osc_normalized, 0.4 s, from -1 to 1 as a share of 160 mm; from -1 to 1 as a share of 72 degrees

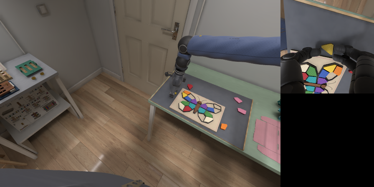R 790 82 33, 0 1 -100, 100 -2 0, 34, tips 0 -29 159, 15 28 161, -15 27 160. Camera 129 31 716, 60 29 -75, 43 -90 0

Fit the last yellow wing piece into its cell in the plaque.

[0.001, 0.001, -0.010, 0.000, 0.000, -0.001, 0.48, 0.000, -0.020, -0.001, 0.000, 0.014, -0.001, 0.000, 0.030, 0.006]
